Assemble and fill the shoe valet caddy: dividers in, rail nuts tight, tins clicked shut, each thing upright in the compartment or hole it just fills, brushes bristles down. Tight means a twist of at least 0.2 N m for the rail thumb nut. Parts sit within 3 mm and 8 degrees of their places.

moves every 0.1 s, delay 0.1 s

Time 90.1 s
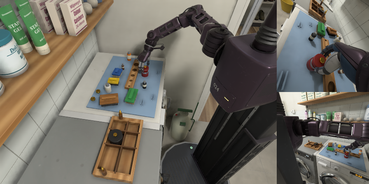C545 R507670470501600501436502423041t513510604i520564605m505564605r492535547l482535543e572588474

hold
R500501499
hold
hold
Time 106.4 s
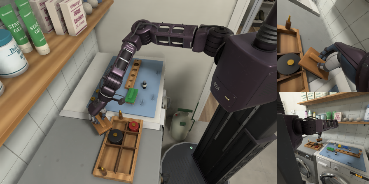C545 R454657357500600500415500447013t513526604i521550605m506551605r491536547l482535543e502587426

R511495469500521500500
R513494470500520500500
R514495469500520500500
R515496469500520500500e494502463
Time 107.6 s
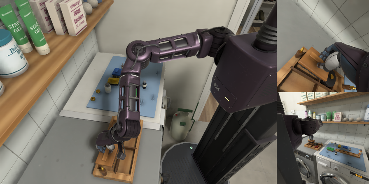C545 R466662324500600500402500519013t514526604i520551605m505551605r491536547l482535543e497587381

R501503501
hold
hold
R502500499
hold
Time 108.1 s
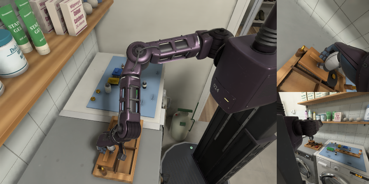C545 R466663325500600500402500519013t514526604i520551605m505551605r491536547l482535543e498588380

hold
hold
R501504500500497501500
R501510501499495501500
R500516501499496501500t502519493i499488496
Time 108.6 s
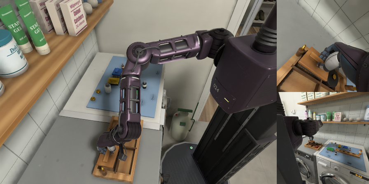C545 R466664325500600500402500518013t514526604i520551605m505551605r491536547l482535543e498588380

R500517501
R501515500
R501511499
hold
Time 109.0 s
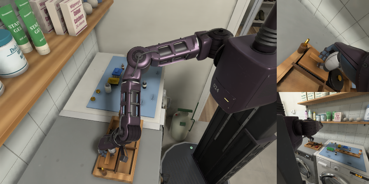C545 R466671325499600499401499514013t513525604i521550606m506551605r491536547l482535543e498593380

hold
R501502500
hold
hold
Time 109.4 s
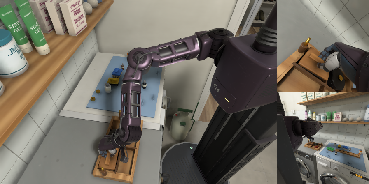C545 R466672325499600499401499514013t513525604i521550605m506551605r491536547l482535543e498594380

hold
R501496500
R502490500
R502486500e499487503
R503485500
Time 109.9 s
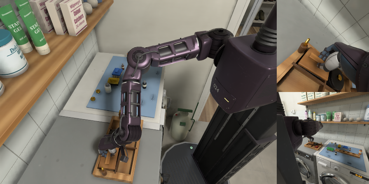C545 R466671325499600499401499514013t513525604i521550605m506551605r491536547l482535543e498593381

R502488500
R501493500
hold
hold
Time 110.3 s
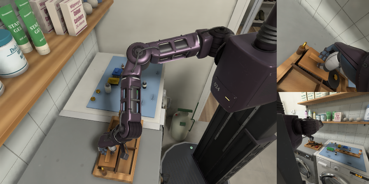C545 R466666325499600499401499514013t513525604i521550605m506551605r491536547l482535543e497589381

hold
hold
Rt504520493m499493497
hold
hold
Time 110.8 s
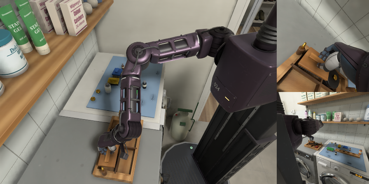C545 R466666325499600499401499514013t513525604i521550605m505551605r491536547l482535543e497589381

R501504500500501500500
R501510500499503500500
R501513499499504500500
R501512499500504500500i497488495
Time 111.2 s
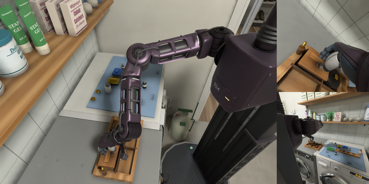C545 R466668326499600498401499516013t514525604i521550605m505551605r491536547l482535543e498591381

R501509499500503500500
R501506499
hold
hold
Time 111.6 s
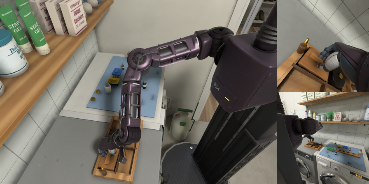C545 R466672325499600498402500520013t514525604i521550605m505551605r491536547l482535543e498594379

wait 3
Rt501511497i498494498m500497499
Rt499500500i500499500m500499500
R501499499t500498500i500502500m500502500
R502496500t500496500i501504500m500504500
R502486502t500493500i500510500m500508500r500500501l500500501
R501476507500498501500t500495500m500507500r500499504l500499503e495480511
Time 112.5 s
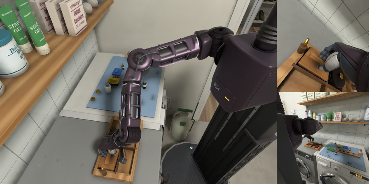C545 R466672325499600498402500520018t513522604i521552605m505553605r491536547l482535543e498594379

R500478522501492501500t500498500i499505500r500499503e493477528
R499485537502485501500r500499505l501499504e493480542
R498493546502482501500r500499504l500500503e495483551
R498497547502481501500r500499504e500492555
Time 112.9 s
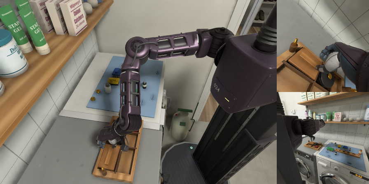C545 R465664334498600499400498509030t513518605i520560606m505560605r491534551l482534546e496586390

R499498547502481501500r500500502l500500501e504499559
R500498547503481502500
R502497547503481502500r500500501l501500501
R503496545502481501500
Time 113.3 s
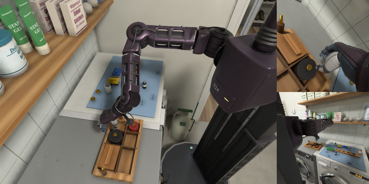C545 R464663354496600501402496482030t513518605i520560606m505560605r491534555l481534549e498583414

R500496546502481501500l500500501
R498498548502481501500l500499501
R497499549502481502500
R497500549502481502500e533513550
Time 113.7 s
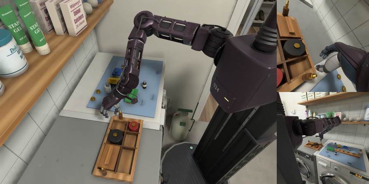C545 R464662374493600503411495456030t513518605i520560606m505560605r491534556l482533550e506580435

R497499548503481502500e537518546
R497498548503481501500e530507534
R498498540502483501500e520497521
R498499533502485502500
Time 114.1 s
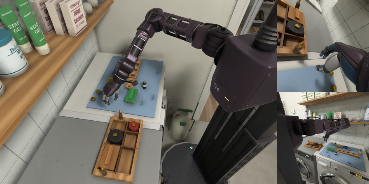C545 R463662394490599504426495433030t513518605i520560606m505560605r491534556l482533550e519584452

R499501530502487502500e513497510
R499500530502487502500e515505511
R500499531502486501500
R499498534502485501500
